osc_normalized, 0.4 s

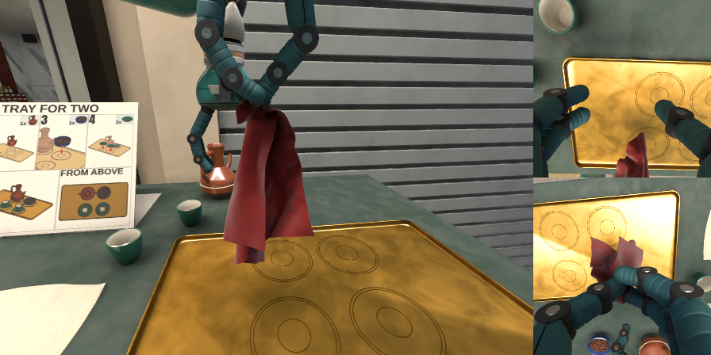R 404 60 282, -1 0 -100, -27 96 0, 0, tips 0 -5 143, 12 1 143, -12 7 146. L 553 142 172, 1 0 -100, 28 -96 0, 59, tips 0 39 145, 12 -38 147, -12 -37 147. Base. Head 10 20. Camera 200 16 277, 93 16 -34, 17 -98 0

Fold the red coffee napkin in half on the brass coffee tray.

[0.062, -0.071, 0.003, 0.000, 0.000, -0.277, 1.00, 0.000, 0.000, 0.000, 0.000, 0.000, 0.000, 0.000, 0.000, 0.000, -0.059, 0.044, 0.026, 0.005, -0.128, -0.153, 0.06, 0.000, 0.000, 0.000, 0.000, 0.000, 0.000, 0.000, 0.000, 0.000, 0.000, 0.000, 0.000, 0.000, 0.000]
